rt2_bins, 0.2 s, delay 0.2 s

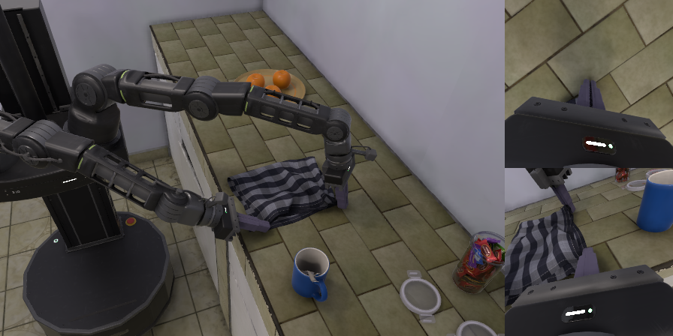R 486 529 19, 15 85 -50, 99 -17 1, 0. L 483 770 19, 18 16 -97, 67 -74 0, 2. Camera 1091 252 879, -67 26 -70, 35 94 2

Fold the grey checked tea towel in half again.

0 128 128 128 128 128 128 255 129 131 128 134 124 130 255
